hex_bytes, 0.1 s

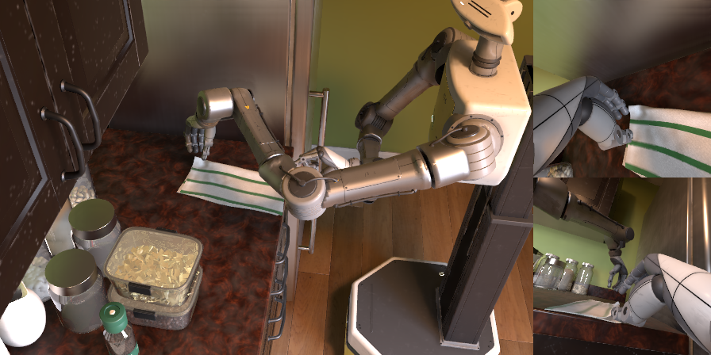R 99 1138 1224, -89 43 -16, -45 -85 28, 15, tips 15 29 134, 16 73 136, 7 47 80, -11 43 71. L -178 1099 1275, -10 98 -19, 43 -13 -90, 28, tips 15 -29 134, 25 -72 135, 6 -73 135, -11 -73 132. Camera 2099, 1 69 73, 100 -1 0

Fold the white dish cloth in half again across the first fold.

8217DE7C1800800800DA380080080080080080080080080080080080081E8557EE809836734BC2800800800800800800800800800800800800
